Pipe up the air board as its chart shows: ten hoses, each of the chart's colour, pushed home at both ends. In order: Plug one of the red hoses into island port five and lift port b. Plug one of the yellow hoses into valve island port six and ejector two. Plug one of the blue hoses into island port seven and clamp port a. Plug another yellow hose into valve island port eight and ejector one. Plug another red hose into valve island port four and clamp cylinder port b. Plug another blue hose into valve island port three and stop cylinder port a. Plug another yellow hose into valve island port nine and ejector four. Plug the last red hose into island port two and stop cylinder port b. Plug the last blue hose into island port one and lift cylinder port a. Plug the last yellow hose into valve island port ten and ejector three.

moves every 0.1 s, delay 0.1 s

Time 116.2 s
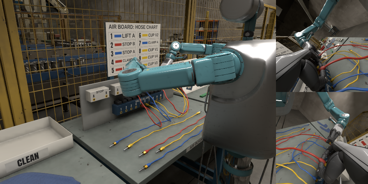C518 R543578553498600501430500429001t518535606i519558607m506545563e629533568 L524579530517590539436540435001t518465606i519442607m506455563e496548426

hold
R500500500
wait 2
B503503500
B510513500
L498500501500501500500 B518525500
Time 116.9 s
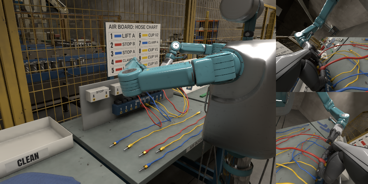C518 R543578553498600501430500429001t518535606i519558607m506545563e628533568 L523579530517590539436540435001t518465606i519442607m506455563e495548426

R496501499500500499500 B523532500
B521529500
B513518500
R504499501
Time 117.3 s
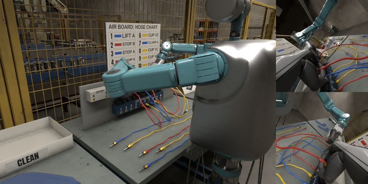C518 R525578550499600501430500429001t518535606i519558607m506545563e611533565 L506579527518590539435541436001t518465606i519442607m506455563e479548424

Rt503518490i503483489m500500499
hold
L499501499
hold
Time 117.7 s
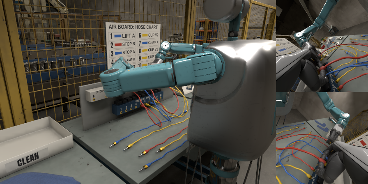C518 R526578551499600501430500429001t518535606i519558607m506545563e612533565 L507579527517590539435540436001t518465606i519442607m506455563e479548424

hold
hold
R500501500 L500513500
R498503501 L500528500
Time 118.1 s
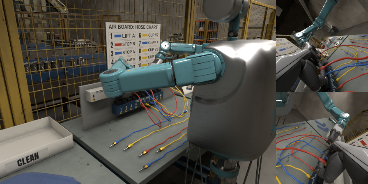C518 R526578551499600501430500429001t518535606i519558607m506545562e612533565 L507579527517590539435540436001t518465606i519442607m506455563e479549424

R498504502 L500542500
R498504502 L500549500
R498505502 L501553500e510526502
R498506502 L501554501t502482489i503518489e512525504
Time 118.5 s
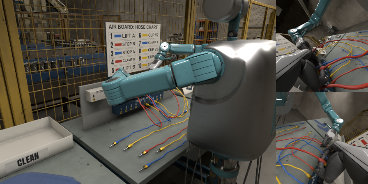C518 R525580551499600501430500429001t518535606i519558607m506545562e611534565 L507598527517590539435540436001t518465606i519442607m506455563e483560424

R498508502 L506549507e514525511
R498511502 L510543515e517523518
R497516503 L506534523e520518526
R497519504 L499526526e521513531
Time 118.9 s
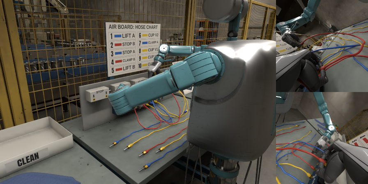C518 R524583552499600501430500429001t518535606i519558607m506545562e610536565 L509616530518590539435541436001t518465606i519442607m506455563e488568429

R498523502 L497524519e519510525
R499524501 L497523510e515509517
R500515500 L497514504e509505508
R500505500 L499506501e504502503
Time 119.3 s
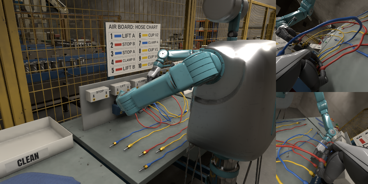C518 R524593553499600501430500429001t518535606i519558607m506545562e609541564 L508627538517590539435540436001t518465606i519442607m506455563e496573440

Le501500501
hold
hold
hold
R499500501500501500500 L499500500500499499500
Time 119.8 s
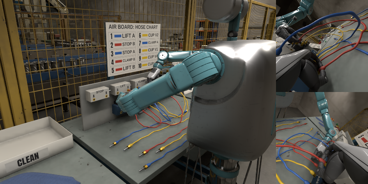C518 R524593553499600501430500429001t518535606i519558607m506545562e609541564 L508627538517590539435540435001t518465606i519442607m506455563e496573440

R498500502500502500500t504517491 L498500501500498498500
R497501502500502500500 L497500501499497498500
R497501502500502500500 L497499502499497498500
R497500502 L497499503
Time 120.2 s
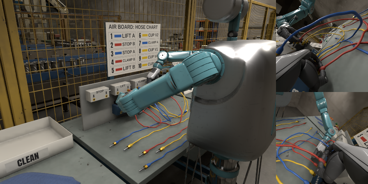C518 R523594553499600501428500430001t519535606i519558607m506545562e608541564 L507627539517590540438541433001t518465606i519442607m506455563e496573439

R497500503 L497499503
R496499504 L496499504500500499500
R496500503 L496499504
hold
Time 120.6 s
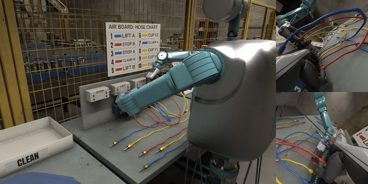C518 R522593554499600501428500431001t520535606i519558607m506545562e607541563 L506627540517590540439541432001t518465606i519442607m506455563e496573440

L499500501
R499500503
hold
hold
